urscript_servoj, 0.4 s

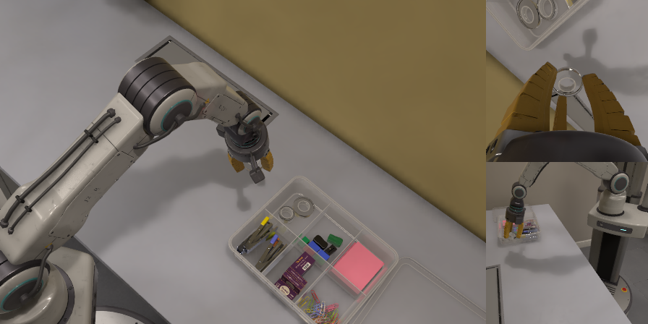R joints 52 55 90 19 -76, 397 -429 115, 17 -22 -96, -39 88 -27, 49. Torso joints 530. Camera -268 -259 1193, 52 -11 -85, -8 -99 8
servoj([0.9043, 0.9516, 1.5721, 0.3325, -1.3308])
rq_move(130)
set_torso([0.530])

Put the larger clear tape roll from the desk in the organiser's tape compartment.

servoj([1.0559, 1.1632, 1.0604, 0.8489, -1.3335])
rq_move(145)
